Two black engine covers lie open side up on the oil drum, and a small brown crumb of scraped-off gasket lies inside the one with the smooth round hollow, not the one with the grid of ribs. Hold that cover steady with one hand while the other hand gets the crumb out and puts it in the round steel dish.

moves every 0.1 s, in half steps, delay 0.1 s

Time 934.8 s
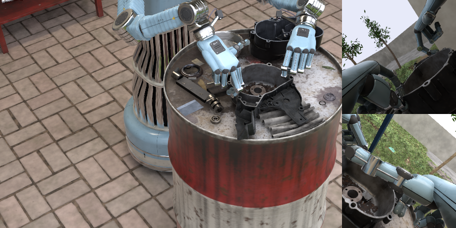C541 R526763579494599511559513420049t623538541i518602627m505604628r491559563l480558556e451747641 L572767592483595474526529592000t519423626i524406625m507431582r491437572l479439563e568754705

R503498503
R504500504
R504500504
R503500503
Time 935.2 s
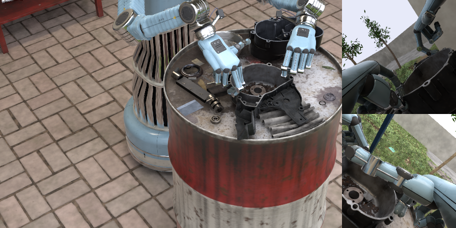C541 R526763579494599511559513420049t623538541i518602627m505604628r491559563l480558556e451747641 L572767592483595474526529592000t519423626i524406625m507431582r491437572l479439563e568754705

hold
hold
R503500503
R506500503
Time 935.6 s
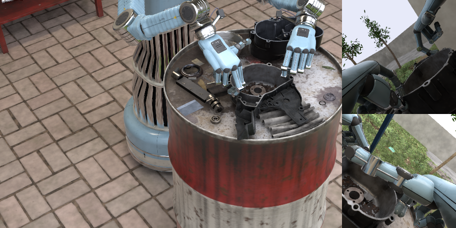C541 R526763579494599511559513420049t623538541i517602627m505604628r491559563l480558556e451747641 L571767592483595474526529592000t519423626i524406625m507431582r491437572l479439563e568754705

hold
R504500504
R504500504
R505500506
hold
